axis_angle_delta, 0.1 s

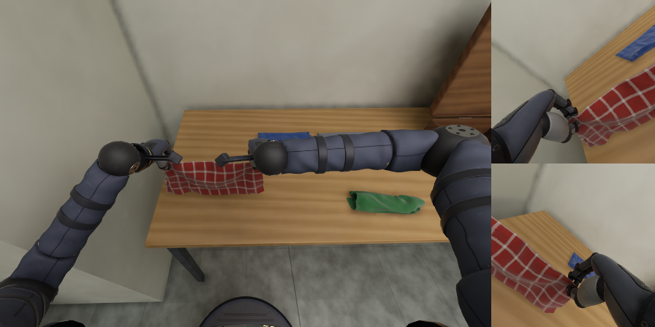R 525 -28 200, 15 0 -99, 99 8 15, 0, tips 16 40 122, 23 53 124, 6 52 124, -10 43 56, -22 42 51. L 523 240 199, 14 0 -99, -99 -1 -14, 0, tips 15 -42 123, 23 -54 125, 6 -54 123, -11 -43 56, -22 -42 51. Base. Head 0 50. Camera 123 0 681, 65 0 -76, 0 -100 0

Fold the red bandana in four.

right position: 0.3 0.0 -0.2; rotation: -0.01 1.00 0.01 0.4; thumb: 0.0 0.7 -0.3; index: -0.1 -0.3 -0.1; middle: 0.0 -0.3 -0.2; ring: 0.0 0.0 0.0; little: 0.0 0.0 0.0
left position: 0.3 0.0 -0.2; rotation: 0.02 1.00 -0.03 0.3; thumb: 0.1 -0.7 -0.2; index: -0.1 0.4 -0.1; middle: 0.0 0.2 -0.1; ring: 0.0 0.0 0.0; little: 0.1 0.1 0.1
base: 0.1 0.0 0.0
head: 0.0 0.1
